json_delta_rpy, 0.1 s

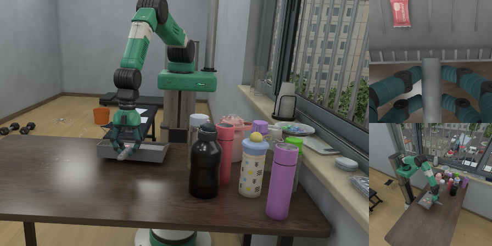R 608 -162 868, 8 0 -100, 6 100 0, 15, tips 19 -14 146, 18 17 146, -18 17 146, -18 -14 145. Camera 1583 42 1267, -96 -1 -28, -2 100 5

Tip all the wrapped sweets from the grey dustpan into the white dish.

{"arm": {"position": {"x": -0.6, "y": -0.2, "z": 10.6}, "rotation": {"roll": 0.0, "pitch": 0.5, "yaw": -0.4}, "grip": 0.00}}
